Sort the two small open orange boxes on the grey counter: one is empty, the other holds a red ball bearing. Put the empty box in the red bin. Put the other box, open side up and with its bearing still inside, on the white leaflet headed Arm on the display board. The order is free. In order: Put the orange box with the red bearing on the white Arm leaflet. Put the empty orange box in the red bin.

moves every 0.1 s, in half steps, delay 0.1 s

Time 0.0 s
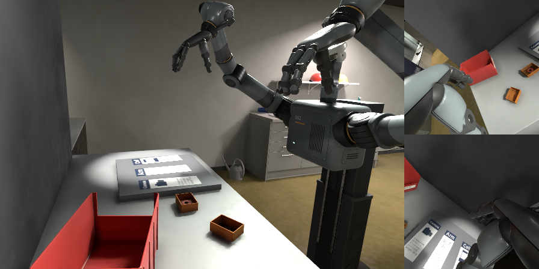C513 R493494484500600500406500466096t517487622i529606624m506607625r482607621e540499560 L557505389500600500594500534096t517513622i529394623m506393625r482393621e643521386

hold
R500514489t500504501i500496501m500495500r500495500
R500536474
R500560457i500496501m500495500r500495500 L500500500
R501576442t500504501m500500501r500497500
R500586434t500502501i500498500m500498500
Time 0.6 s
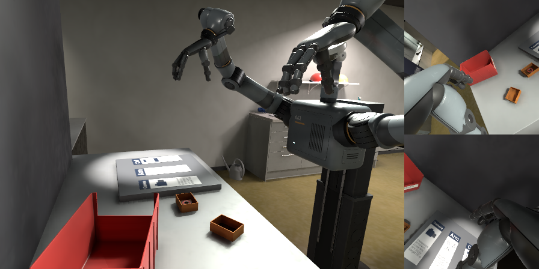C513 R493505476500600500406500466093t517492623i529602625m506602625r483601621e537504557 L557505389500600500594500534096t517513622i529394623m506393625r482393621e643521386

R501590432
R502590434
R502588434
R500590434
R500588434
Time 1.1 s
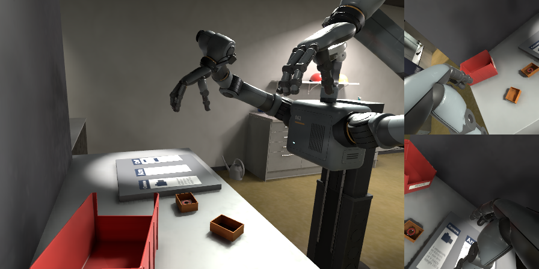C513 R493530457500600501406500467090t517493624i528600625m506600625r483600621e534513548 L558505389500600500594500534096t517513622i529394623m506393625r482393621e643521386

R500590434
R501590432
R500588434
R502586434
R502590436498500499500
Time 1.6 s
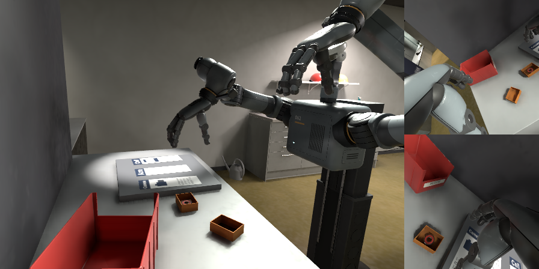C513 R493554439500600501406500467090t517493624i528600625m506600625r483600621e536522534 L557505389500600500594500534096t517513622i529394623m506393625r482393621e643521386

R502592436
R501594444e518548445
R500594457
R500584472
R499566487
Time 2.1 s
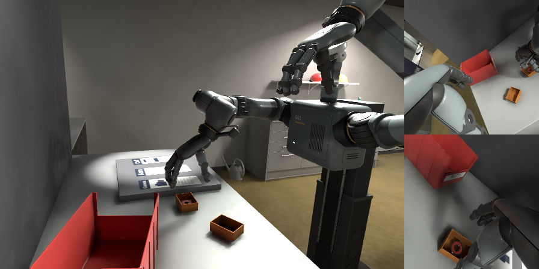C513 R494581425501600501406501467090t517493624i528600625m506600625r483600621e540534521 L557505389500600500594500534096t517513622i529394623m506393625r482393621e643521386

R500540496
R500516500
hold
hold
R500502500
R493512502
